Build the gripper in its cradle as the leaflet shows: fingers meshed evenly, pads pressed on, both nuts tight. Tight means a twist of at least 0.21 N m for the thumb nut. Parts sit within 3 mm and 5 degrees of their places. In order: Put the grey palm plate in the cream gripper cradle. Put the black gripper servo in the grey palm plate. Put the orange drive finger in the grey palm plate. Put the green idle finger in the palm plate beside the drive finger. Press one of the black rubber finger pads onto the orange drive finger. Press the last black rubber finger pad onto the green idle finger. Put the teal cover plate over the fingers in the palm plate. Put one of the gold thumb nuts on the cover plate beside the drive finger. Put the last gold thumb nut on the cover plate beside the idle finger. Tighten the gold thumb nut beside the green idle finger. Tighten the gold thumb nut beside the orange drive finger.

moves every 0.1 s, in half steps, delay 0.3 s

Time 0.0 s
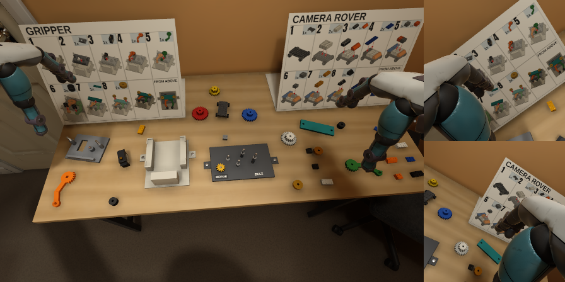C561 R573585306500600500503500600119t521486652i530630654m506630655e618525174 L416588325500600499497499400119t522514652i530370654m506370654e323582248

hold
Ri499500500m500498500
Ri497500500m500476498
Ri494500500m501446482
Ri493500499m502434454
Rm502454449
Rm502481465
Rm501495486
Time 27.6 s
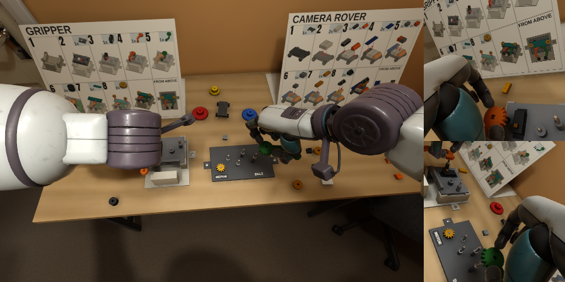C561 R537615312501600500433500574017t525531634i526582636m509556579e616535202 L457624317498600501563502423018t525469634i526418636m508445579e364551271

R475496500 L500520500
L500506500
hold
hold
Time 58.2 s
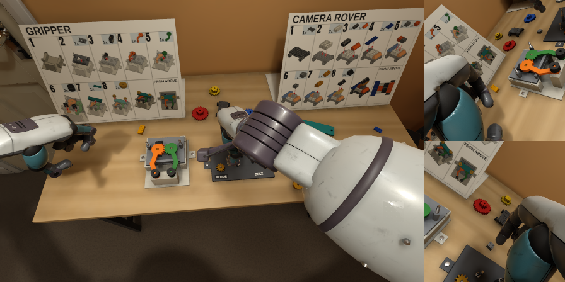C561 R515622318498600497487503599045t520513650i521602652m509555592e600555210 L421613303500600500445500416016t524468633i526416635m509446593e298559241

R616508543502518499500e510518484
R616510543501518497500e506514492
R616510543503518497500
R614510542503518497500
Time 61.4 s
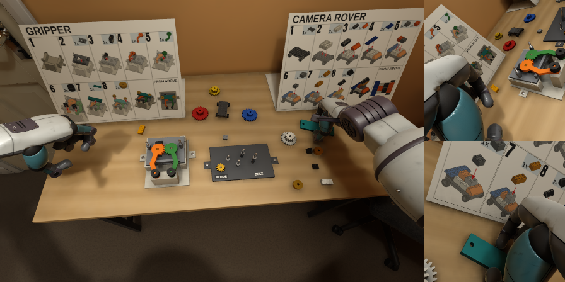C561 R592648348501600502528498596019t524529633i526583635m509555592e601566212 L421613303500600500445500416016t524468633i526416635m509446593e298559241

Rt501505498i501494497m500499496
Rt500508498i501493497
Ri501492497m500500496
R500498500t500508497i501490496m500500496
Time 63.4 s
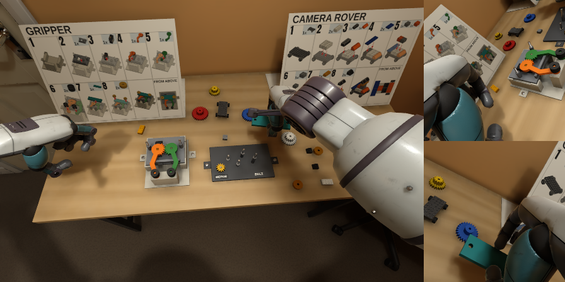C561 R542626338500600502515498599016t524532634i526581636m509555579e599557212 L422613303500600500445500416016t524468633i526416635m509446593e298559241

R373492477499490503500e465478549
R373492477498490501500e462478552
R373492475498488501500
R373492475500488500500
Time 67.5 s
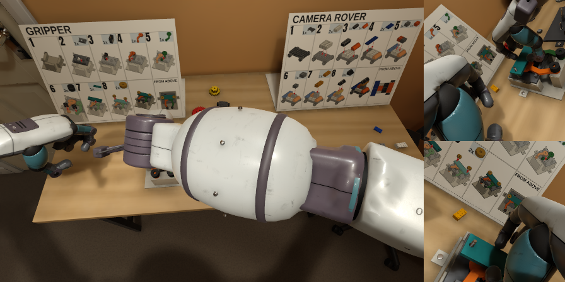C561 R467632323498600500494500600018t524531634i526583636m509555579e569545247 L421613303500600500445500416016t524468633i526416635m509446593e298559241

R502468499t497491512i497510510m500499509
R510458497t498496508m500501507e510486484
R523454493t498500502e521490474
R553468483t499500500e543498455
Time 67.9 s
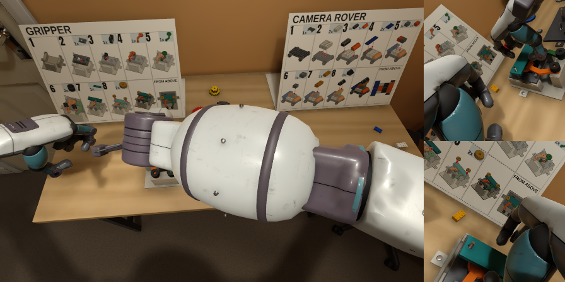C561 R467630323498600500494500600030t524522636i525592637m509554585e569544246 L422613303500600500445500416016t524468633i526416635m509446593e298559241

R585484476t500499500m500500501e563508434
R609498468t501499501e579526417
R621506464e585538404
R625510463499498498500e583542397
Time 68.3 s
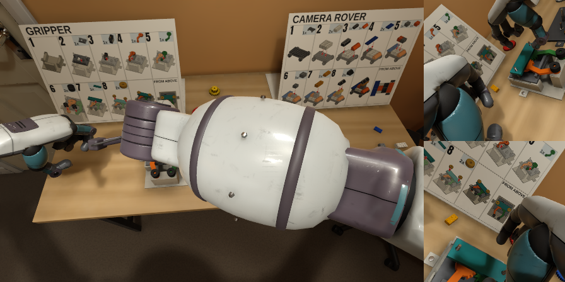C561 R470622322498600500494500600038t521518644i522599646m509555592e575542240 L421613303500600500445500416016t524468633i526416635m509446593e298559241

R622510462e577546392
R622512462e568552391
R625510463500500500500e558556390
R625512463e553564387
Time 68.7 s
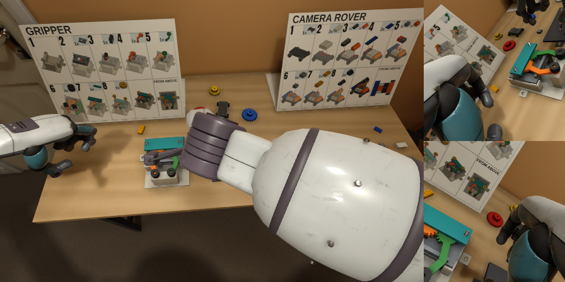C561 R497622315499600501493499600039t522517645i522599646m509554592e593549220 L422613303500600500445500416016t524468633i526416635m509446593e298559241

R623510464
R622512462499500498500
R622510462
R619512465499500498500
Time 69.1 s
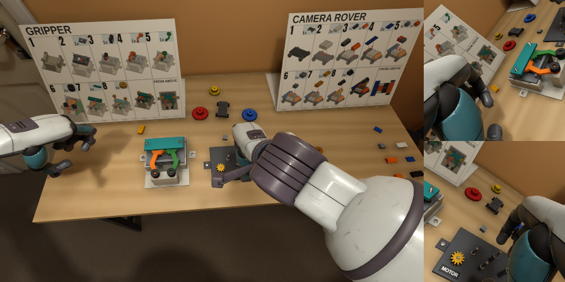C561 R520624308499600501493499600039t522517645i522599646m509554592e606562196 L421613303500600500445500416016t524468633i526416635m509446593e298559241

R611514467
R590520474
R567524481501500497500
R536530489
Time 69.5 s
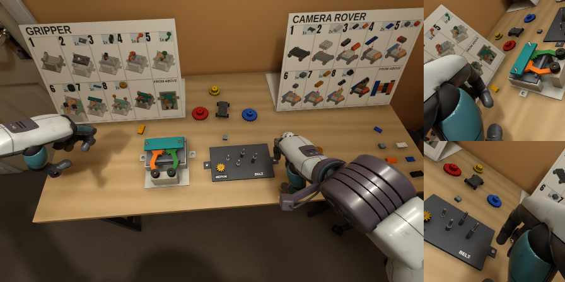C561 R550627299499600501492498600039t522517645i522599646m509554592e612576174 L421613303500600500445500416016t524468633i526416635m509446593e298559241

R513534496500500500500
R503522501
hold
hold
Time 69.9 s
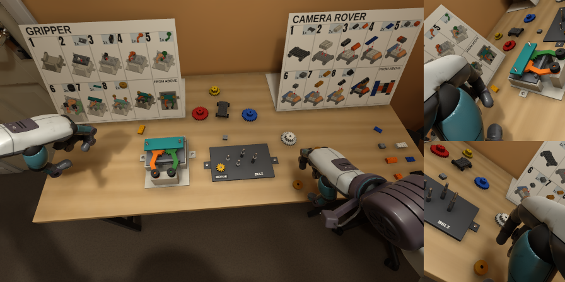C561 R565632295500600502492498600039t522517645i522599646m509554592e613584162 L422613303500600500445500416016t524468633i526416635m509446593e298559241

hold
R499512504t501503494i501497494
R500526508t502505491i502495492
R499538511t502504492i502495492
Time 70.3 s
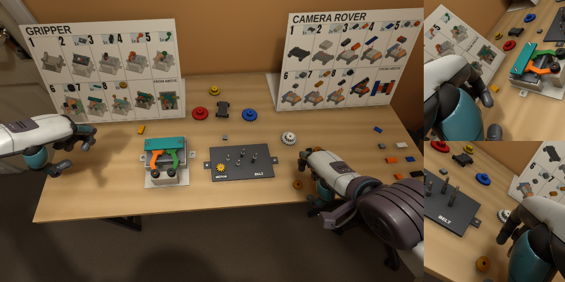C561 R566635295499600502492498600039t522517645i522599646m509554592e613585162 L422613303500600500445500416016t524468633i526416635m509446593e298559241

R500542513t501504494i501496495
R500542508t501504497i501496498
R502538506i500496499
R501530502t500502500i500495500
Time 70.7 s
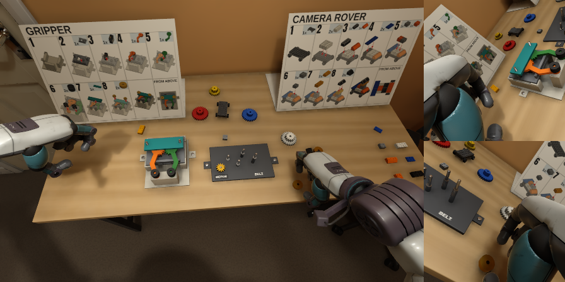C561 R565641297500600502492498600031t524522636i524593637m509554592e613584164 L422613303500600500445500416016t524468633i526416635m509446593e298559241

R501520502t500502500i501495500
Rt500503500i501495500
Rt500505500i501495500
R499500498i500495500
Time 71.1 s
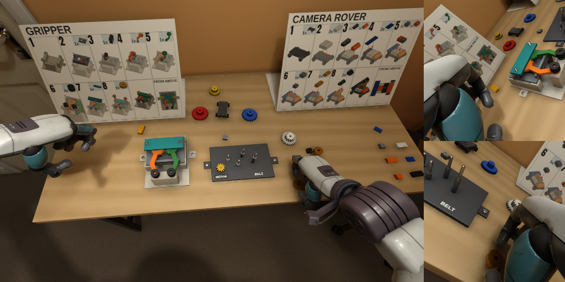C561 R566648298500600502492498600024t524526634i525587635m509554592e613583166 L422613303500600500445500416016t524468633i526416635m509446593e298559241

Rt500504500i500495500
Rt500503500i500495500
Rt500503500i501495500
Rt500503500i501495500
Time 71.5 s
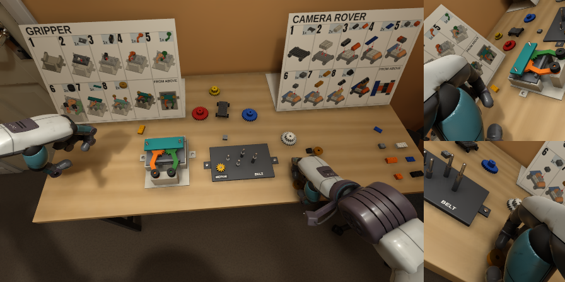C561 R566649298500600502492498600016t524531634i526581635m509554592e613583166 L421613303500600500445500416016t524468633i526416635m509446593e298559241

Rt500500499i500499499
Rt500502498i500497498m500500499
Rt501505497i501495497m500499496
Rt500506497i501494497
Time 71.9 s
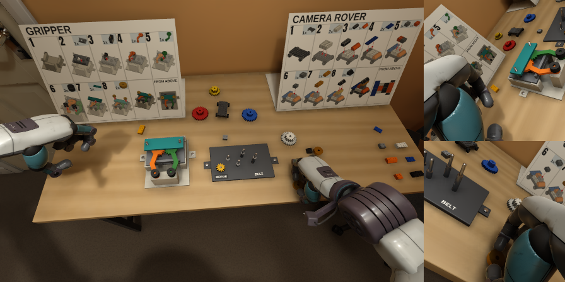C561 R566649298499600502492498600011t524534634i527577636m509554592e613583165 L421613303500600500445500416016t524468633i526416635m509446593e298559241

Rt500506498i501493497m500500496
R500498500i501492497m500500496
R500484500m500500496
R500466500m500500496
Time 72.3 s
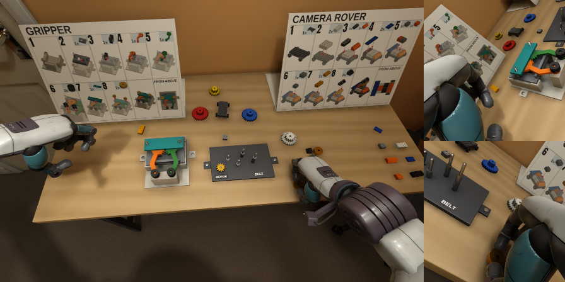C561 R566649298500600502492498600009t525536632i526577635m509554589e613583165 L422613303500600500445500416016t524468633i526416635m509446593e298559241

R496442501
R489426504499498498500m500500496
R467430508499494498500
R442444516500490500500
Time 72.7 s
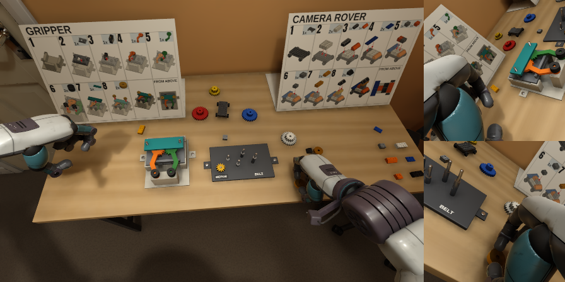C561 R566644298499600502492498600009t524536633i526577635m509554584e613583165 L422613303500600500445500416016t524468633i526416635m509446593e298559241

R413462523498484501500m500501498e497458558
R389478526498478501500e492452576
R375490531500476500500
R372490532501478502500
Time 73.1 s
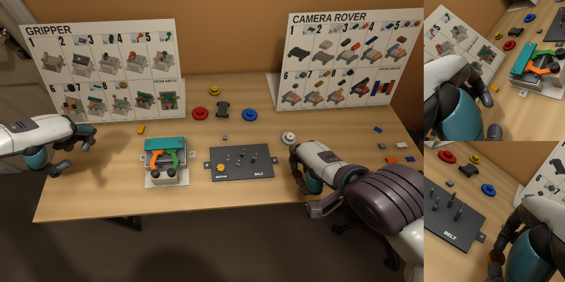C561 R557630300500600502487498599009t524536633i526577635m509554580e613579169 L422613303500600500445500416016t524468633i526416635m509446593e298559241

R373490529501478502500
R373490529501476502500e467448596
R374490531501476502500e460450599
R375492531501478502500e453454598
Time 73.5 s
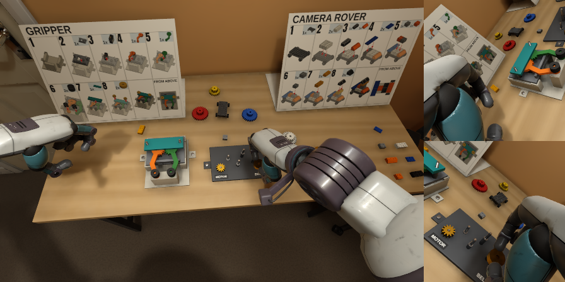C561 R533628305500600501472499596009t524536633i526577635m509555579e610567187 L422613303500600500445500416016t524468633i526416635m509446593e298559241

R375490531501478502500e447458598
R373490529501476502500e441460598
R374488531501476502500e436464596
R375492531501478502500e431470593
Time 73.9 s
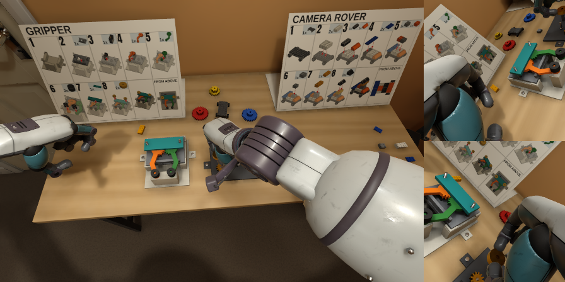C561 R503626312500600501454499589009t524536633i526577635m509555579e601556209 L422613303500600500445500416016t524468633i526416635m509446593e298559241

R380492531503478501500e429478587
R387492527503478501500
R405496524501482502500
R426500519501488504500
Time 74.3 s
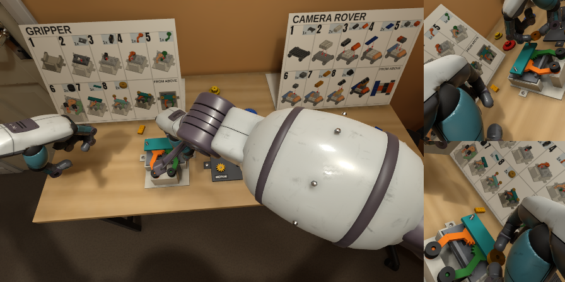C561 R476624318499600501440499580009t524536633i526577635m509555579e586548230 L421613303500600500445500416016t524468633i526416635m509446593e298559241

R455510512501492504500
R481518506
R497514503
R501506502
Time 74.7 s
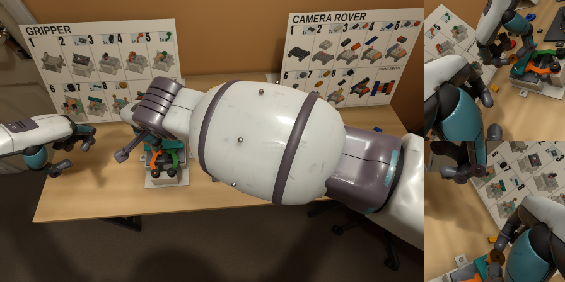C561 R456623322499600501431498572009t524536633i526577635m509555579e572544244 L421613303500600500445500416016t524468633i526416635m509446593e298559241

hold
hold
R500500500502500499500
R502504499504500501500
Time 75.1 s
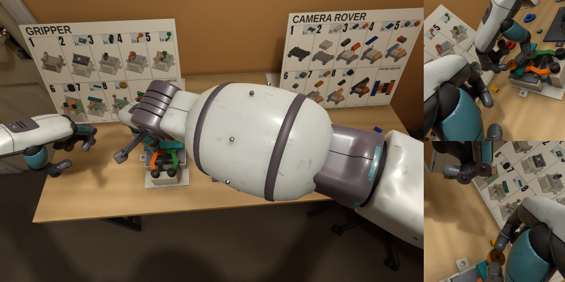C561 R455626323498600501430498571009t524536633i526577635m509555579e570545246 L422613303500600500445500416016t524468633i526416635m509446593e298559241

R503506501507500502500
R503508501
R500508500
R500508500
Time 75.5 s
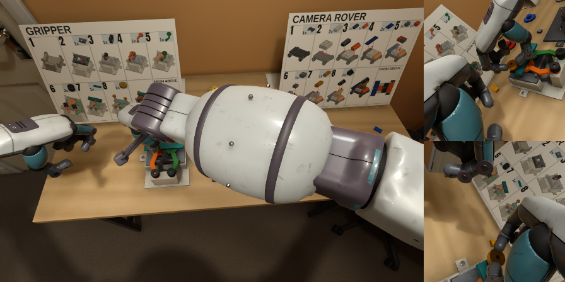C561 R455626323498600503430496571009t524536633i526577635m509555579e570545246 L421613303500600500445500416016t524468633i526416635m509446593e298559241

R500508500
R500508500
R500508500
R500508500
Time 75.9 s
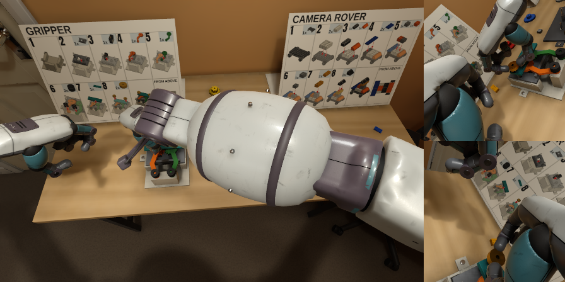C561 R455628323497600505430495571009t524536633i526577635m509555579e571546246 L421613303500600500445500416016t524468633i526416635m509446593e298559241

R500508500
hold
hold
R500504500500516500500e497502503
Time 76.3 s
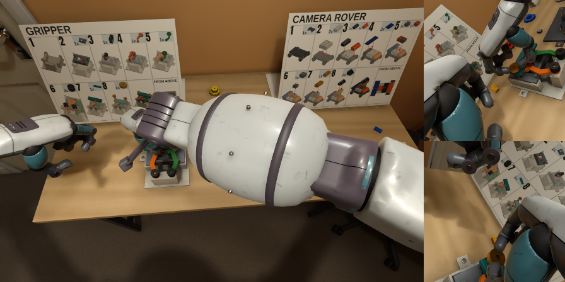C561 R455630323497600505430495571009t524536633i526576635m509555579e571547246 L422613303500600500445500416016t524468633i526416635m509446593e298559241

R502504499500532500500
R502504499500538500500
R502504499501540497500
R502504499501540497500
R500504500499536498500
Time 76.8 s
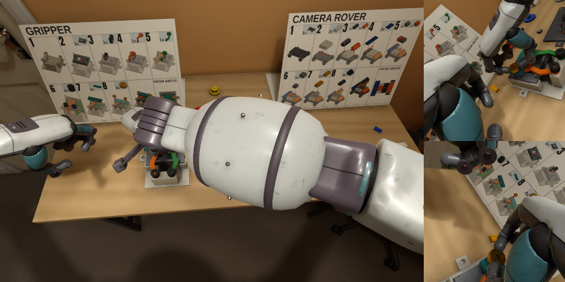C561 R456630323497600505438494579009t524536633i526576635m509555579e570546246 L422613303500600500445500416016t524468633i526416635m509446593e298559241

R501504502500522500500
hold
hold
R503504501499502498500t501503499i501494497m500501500
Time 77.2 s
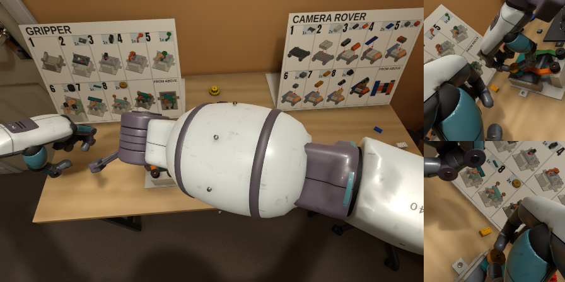C561 R456630323499600505462495593009t524536633i526576635m509555579e567544248 L421613303500600500445500416016t524468633i526416635m509446593e298559241

R503506501t500501500i500498499
Rt499500500i500501500m500499500
R500504500t500499500m500499500
hold
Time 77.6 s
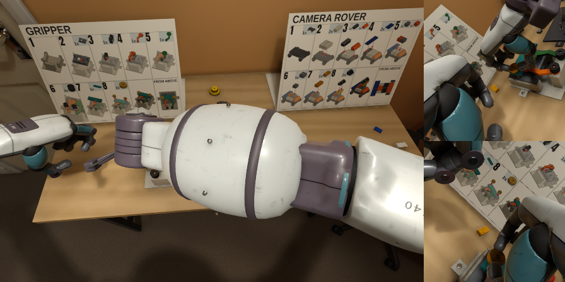C561 R456630323499600506466494594009t524536633i526576635m509555579e566544249 L422613303500600500445500416016t524468633i526416635m509446593e298559241

R501502502t500498500i500501500
R501496502t500496501i500503500e506504498
R500490500t500492500i499509499m500500504
R500480500t500489500i499511500m500500507
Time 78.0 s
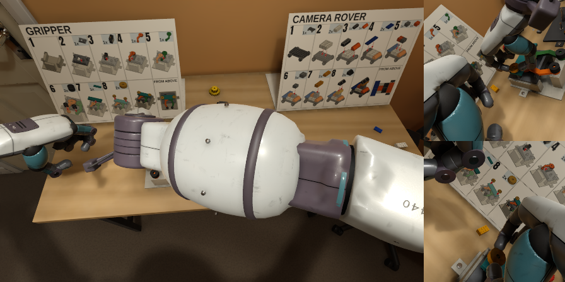C561 R456630323500600506466495594011t524534633i526578635m509555579e566544249 L422613303500600500445500416016t524468633i526416635m509446593e298559241

R502468499t499490505i498511501m500500507
R515462500t497491511i497510507m500500508
R534464500t495493513i497509510m500500507
R567476500t496497507e549506455
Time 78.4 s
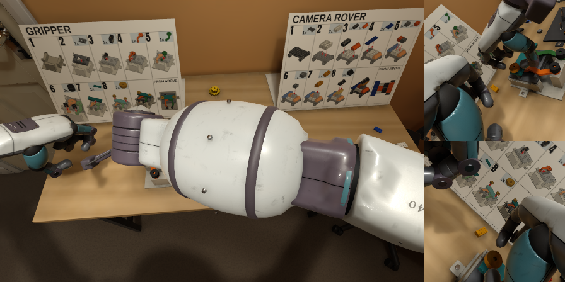C561 R456627323500600506466495594027t524524633i525588635m509554584e566543248 L422613303500600500445500416016t524468633i526416635m509446593e298559241

R598490499498500501500t500500501
R619502498t502501498
R628506500t501500498e577530419
R630508499t501500499e573538418
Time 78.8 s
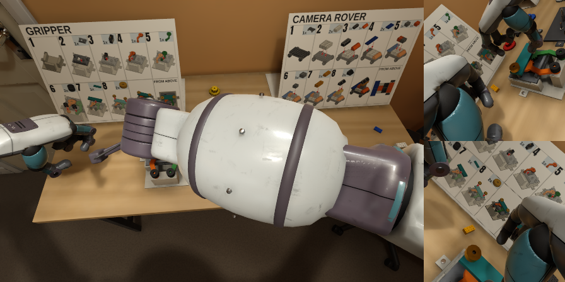C561 R463621323500600506466495594040t520516646i522599645m509554592e572541242 L421613303500600500445500416016t524468633i526416635m509446593e298559241

R628508502498500501500e567538418
R628508500m500500501e554536424
R630510499497500499500e548534426
R630508499e544540427
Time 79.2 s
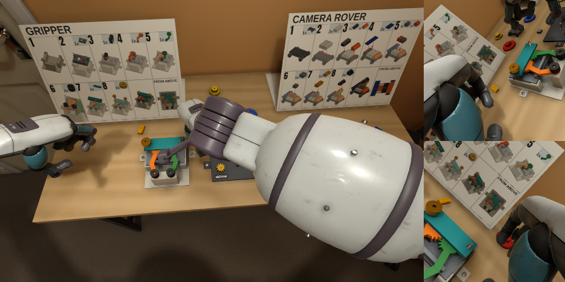C561 R493622323499600505466495594039t522517644i522599645m509554592e589548226 L422613303500600500445500416016t524468633i526416635m509446593e298559241

R628508500
R630510499
R628508502497500499500
R628508500
